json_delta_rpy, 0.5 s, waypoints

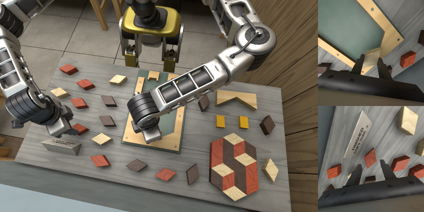R 539 -170 71, 0 0 -100, -73 -68 0, 53. L 509 113 84, 0 0 -100, 87 49 0, 37. Base. Camera 621 176 641, -34 -8 -94, -17 98 -2

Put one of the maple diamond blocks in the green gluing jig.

{"right": {"position": {"x": 0.8, "y": 1.0, "z": -25.2}}, "left": {"position": {"x": 0.7, "y": 1.5, "z": -17.5}, "rotation": {"roll": -0.4, "pitch": 0.3, "yaw": 0.0}, "grip": 0.25}}
